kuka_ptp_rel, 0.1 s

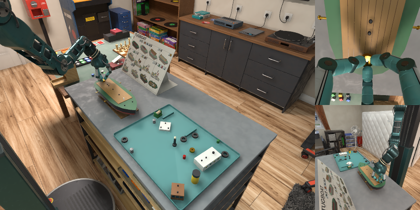R joints -39 29 67 -37 -80 -113, 497 256 941, -1 0 -100, -89 46 0, 11, tips 0 -13 148, 13 7 149, -12 7 149. Torso joints 827. Base. Camera 36 -767 1586, 52 58 -63, 74 -67 0

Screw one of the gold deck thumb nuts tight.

PTP_REL {A1 0.03, A2 0.13, A3 -0.43, A4 0.01, A5 0.14, A6 0.24}
GRIP(0.0)
SET_thumb({thumb_x 0.0, thumb_y -6.1, thumb_z 3.9})
SET_index({index_x 8.0, index_y 5.0, index_z 7.0})
SET_middle({middle_x -7.9, middle_y 4.9, middle_z 7.0})
